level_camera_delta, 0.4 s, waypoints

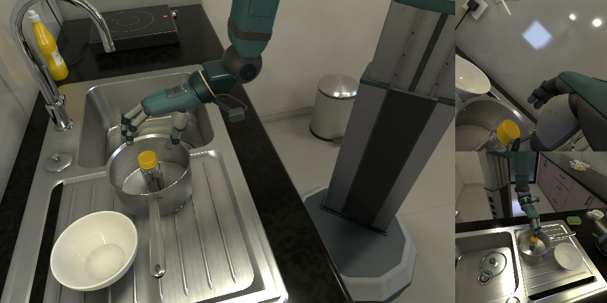R -171 419 459, -46 88 -14, -84 -48 -25, 65, tips 15 7 124, 21 87 125, 4 87 125. Camera 1425, -3 70 71, 100 4 0

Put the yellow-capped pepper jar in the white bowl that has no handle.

R491534498500502500486t500508500i500495500m500498500
